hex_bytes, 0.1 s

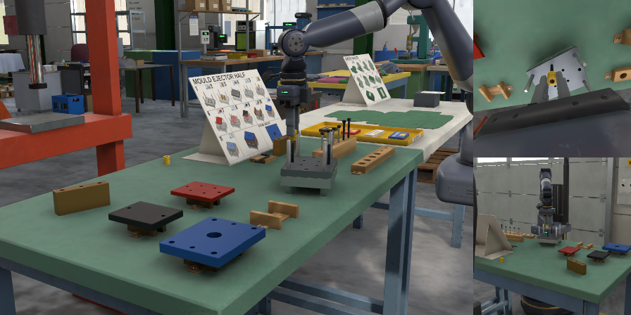R 143 252 1341, 1 100 0, 45 0 89, 19. Base. Camera 1252, 0 23 97, 100 1 0

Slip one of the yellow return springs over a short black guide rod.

804802829800800800E21800800800
